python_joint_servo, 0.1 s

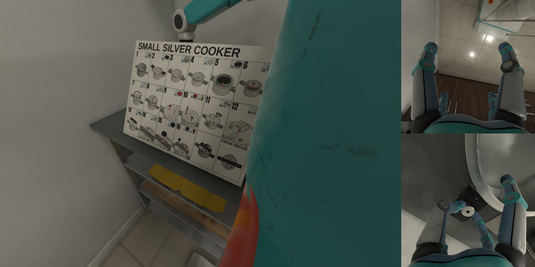R joints 64 72 -84 52 106 -70 -101, 492 -604 99, 0 0 -100, -3 100 0, 17, tips 0 -15 123, 75 0 122, 0 15 122, -85 0 118. L joints 63 82 -69 140 -95 80 -48, 300 297 168, 0 0 -100, -50 -87 0, 126, tips 0 73 123, 73 0 123, 0 -73 123, -73 0 123. Torso joints 506. Base. Head -60 38. Camera 119 -75 292, 39 -68 -62, -87 -50 0
right.servo_j([1.121, 1.258, -1.458, 0.913, 1.841, -1.230, -1.763])
right.gripper.move(0.017)
right.move_thumb(0.000, -0.015, 0.123)
right.move_index(0.075, 0.000, 0.122)
right.move_middle(0.000, 0.015, 0.122)
right.move_ring(-0.085, 0.000, 0.118)
left.servo_j([1.107, 1.440, -1.200, 2.443, -1.654, 1.392, -0.836])
left.gripper.move(0.126)
left.move_thumb(0.000, 0.073, 0.123)
left.move_index(0.073, 0.000, 0.123)
left.move_middle(0.000, -0.073, 0.123)
left.move_ring(-0.073, 0.000, 0.123)
torso.move(0.506)
base.move(0.000, 0.000, 0.000)
head.move(-1.046, 0.662)

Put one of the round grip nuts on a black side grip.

right.servo_j([1.118, 1.257, -1.458, 0.916, 1.840, -1.225, -1.760])
right.gripper.move(0.002)
right.move_thumb(0.000, -0.001, 0.115)
right.move_middle(0.000, -0.006, 0.110)
right.move_ring(-0.085, 0.000, 0.117)
head.move(-1.044, 0.663)
